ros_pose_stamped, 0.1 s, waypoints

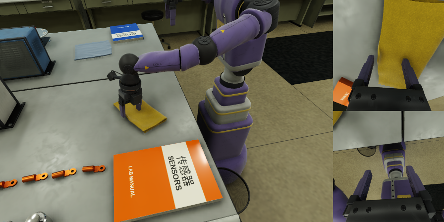R 327 23 261, 0 0 -100, 0 -100 0, 68. L 520 228 30, 13 2 -99, -86 -50 -12, 54. Camera 487 756 495, -13 -72 -68, -98 20 -3
right_pose: {position: {x: 0.3270, y: 0.0227, z: 0.2609}, orientation: {x: 1.000, y: 0.000, z: -0.001, w: 0.001}}
right_gripper: {position: 0.0680}
left_pose: {position: {x: 0.5197, y: 0.2283, z: 0.0300}, orientation: {x: -0.864, y: 0.500, z: -0.052, w: 0.042}}
left_gripper: {position: 0.0543}

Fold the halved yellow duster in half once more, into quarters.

right_pose: {position: {x: 0.3267, y: 0.0232, z: 0.2609}, orientation: {x: 1.000, y: 0.000, z: 0.000, w: 0.001}}
left_pose: {position: {x: 0.5196, y: 0.2285, z: 0.0500}, orientation: {x: -0.864, y: 0.499, z: -0.054, w: 0.044}}
